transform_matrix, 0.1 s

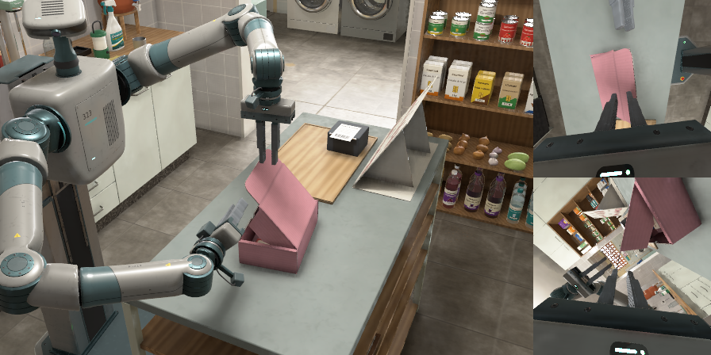R 602 -162 213, -2 100 0, -71 -1 -70, 22. L 629 0 268, 0 0 -100, -100 -2 0, 22. Base. Camera 1033 -1204 992, -28 81 -52, 95 31 -1
right matrix: 0.704 -0.710 -0.017 0.602 0.010 -0.013 1.000 -0.162 -0.710 -0.704 -0.002 0.213; gripper: 0.022
left matrix: 0.017 -1.000 -0.001 0.629 -1.000 -0.017 0.001 0.000 -0.001 0.001 -1.000 0.268; gripper: 0.022
base: 0.000 0.000 0.000

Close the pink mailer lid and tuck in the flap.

right matrix: 0.704 -0.710 -0.017 0.605 0.011 -0.013 1.000 -0.152 -0.710 -0.704 -0.002 0.217; gripper: 0.040
left matrix: 0.017 -1.000 -0.001 0.628 -1.000 -0.017 0.001 0.000 -0.001 0.001 -1.000 0.268; gripper: 0.062
